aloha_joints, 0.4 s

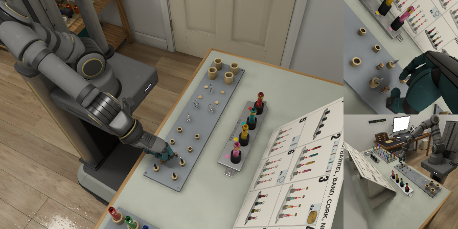R joints 115 33 93 126 -23 26 -22, 418 -143 901, 0 0 -100, 99 15 0, 10, tips 15 23 90, 15 56 92, 6 36 62. Torso joints 470. Base. Camera 731 -416 1636, -39 45 -80, 84 53 -12
[2.016, 0.570, 1.617, 2.199, -0.395, 0.454, -0.390, 0.13, 0.015, 0.023, 0.090, 0.015, 0.056, 0.092, 0.006, 0.036, 0.062, 0.470, 0.000, 0.000, 0.000]

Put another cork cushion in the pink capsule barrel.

[1.978, 0.565, 1.575, 2.204, -0.403, 0.427, -0.387, 0.14, 0.015, 0.022, 0.091, 0.015, 0.055, 0.092, 0.006, 0.036, 0.062, 0.470, 0.000, 0.000, 0.000]
